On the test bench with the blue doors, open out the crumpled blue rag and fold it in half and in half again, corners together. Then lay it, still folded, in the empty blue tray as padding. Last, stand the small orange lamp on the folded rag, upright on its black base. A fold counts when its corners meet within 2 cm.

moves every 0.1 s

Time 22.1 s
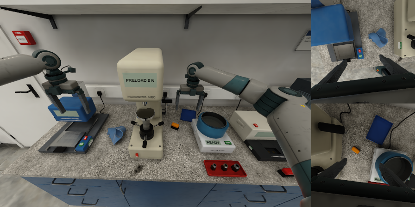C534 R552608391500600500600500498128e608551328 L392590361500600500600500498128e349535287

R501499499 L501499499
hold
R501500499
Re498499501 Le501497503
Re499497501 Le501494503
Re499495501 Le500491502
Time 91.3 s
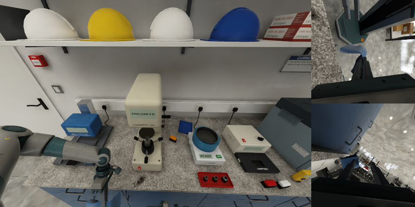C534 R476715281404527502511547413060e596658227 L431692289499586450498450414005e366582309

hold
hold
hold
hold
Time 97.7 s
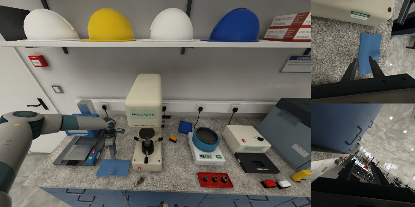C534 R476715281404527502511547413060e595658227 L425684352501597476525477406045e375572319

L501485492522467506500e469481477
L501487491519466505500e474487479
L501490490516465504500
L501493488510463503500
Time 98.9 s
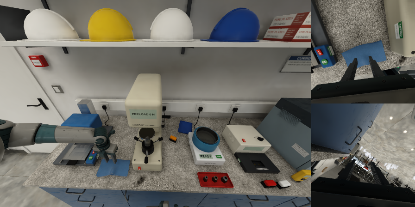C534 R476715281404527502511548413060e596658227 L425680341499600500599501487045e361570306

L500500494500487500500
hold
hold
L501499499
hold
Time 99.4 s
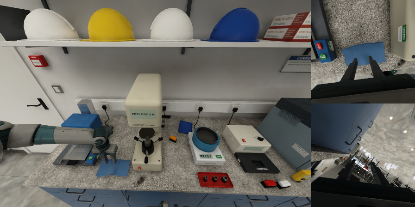C534 R476715281404527502511547413060e596658227 L425681340500600500600500498045e360571305

L502504499500500500540
L504515498500500500540
L505527497500500500538
L506533497
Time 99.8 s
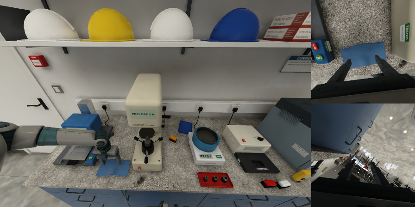C534 R476715281404527502511547413060e596658227 L425684340500600500600500498094e361573306

L505533497
L504527498
L502520498e505510503
L502512498501500499500e504504503
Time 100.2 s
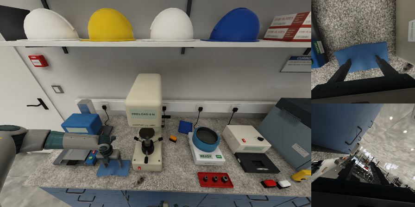C534 R476715281404527502511547413060e596658227 L427695339500600499600500498094e364579308

Le502501502
hold
hold
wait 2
L500502499
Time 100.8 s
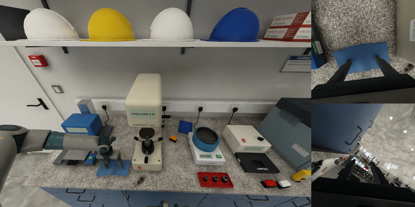C534 R476715281404527502511547413060e596658227 L427695339500600500600500498094e364579308

L500504499
L501506499
L501506499
L501507499
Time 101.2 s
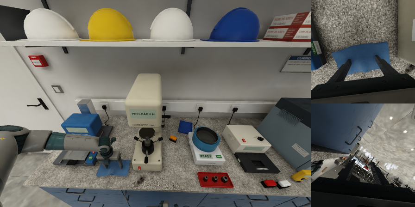C534 R476715281404527502511547413060e596658227 L427697339500600500600500498094e365580308

L501499499
hold
hold
hold
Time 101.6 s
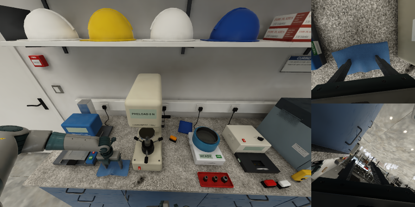C534 R476715281404527502511547413060e596658227 L427697339500600500600500498094e365580308

hold
hold
L500499499500500500526
L499499499
hold
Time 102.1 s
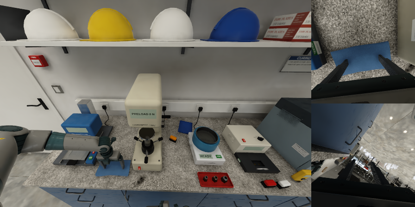C534 R476715281404527502511547413060e596658227 L426697339500600500600500498120e365580308

hold
L499500499
hold
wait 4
L500500499500500500497
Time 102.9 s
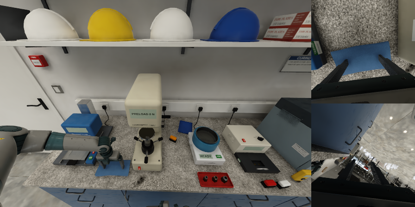C534 R476715281404527502511547413060e596658227 L426697339500600500600500498120e364580308

L500501499
L501502499500500500497
L501502499
L501502499500500500497
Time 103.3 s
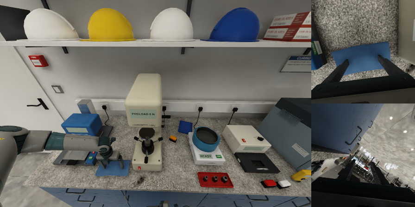C534 R476715281404527502511547413060e596658227 L426697339500600500600500498115e364580308

hold
L501502499500500500497
hold
L501502499500500500497
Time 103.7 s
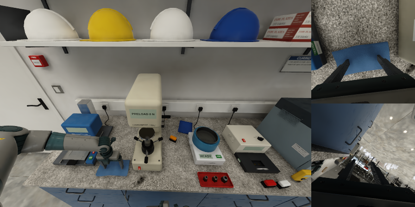C534 R476715281404527502511548413060e596658227 L426697340500600500600500498110e364580308

hold
L501502499500500500497
hold
L501502499500500500497
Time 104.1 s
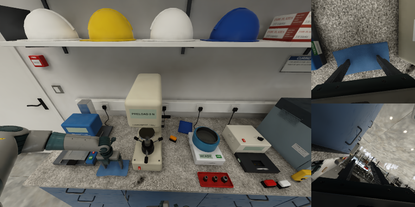C534 R476715281404527502511547413060e596658227 L426697340500600500600500498104e365580308

hold
L500503499500500500497
hold
L500502499500500500497
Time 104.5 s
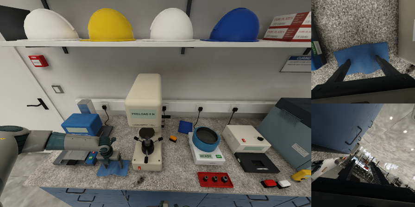C534 R476715281404527502511548413060e596658227 L426697340500600500600500498099e365580308

hold
L500502499500500500497
hold
L500503499500500500497
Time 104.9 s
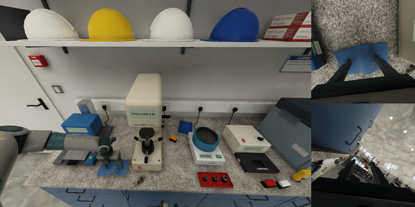C534 R476715281404527502511547413060e596658227 L426697340500600500600500498094e365580308

hold
L500502499500500500497
hold
L500502499500500500497
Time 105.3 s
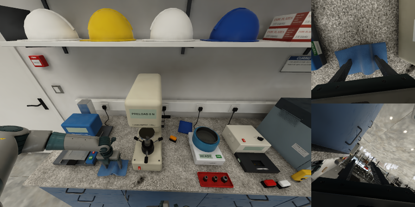C534 R476715281404527502511548413060e595658227 L426697340500600500600500498089e365580308

hold
L501503499501500500497
hold
L501502498500500500497
